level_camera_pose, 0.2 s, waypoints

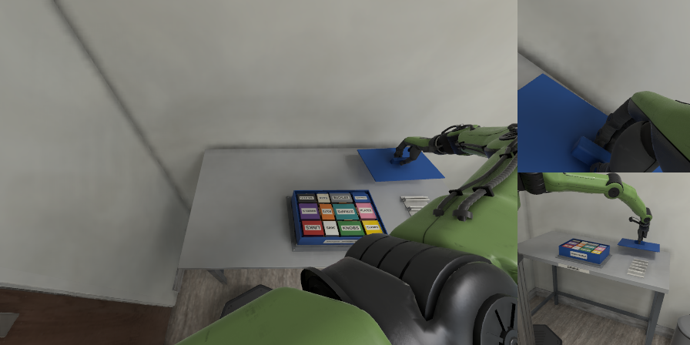R 564 552 495, -1 100 -1, -3 1 100, 12, tips 15 32 124, 24 59 126, 7 60 125, -10 41 57. Base. Head -25 52. Camera 644, 0 79 61, 100 0 0
R641638374499600499497501600012t500500500i500500500m500500500r500500500 B500500500 E500500

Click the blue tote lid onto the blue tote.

R641631374499600500497500600000t501509497i499495498m500497499r500501498
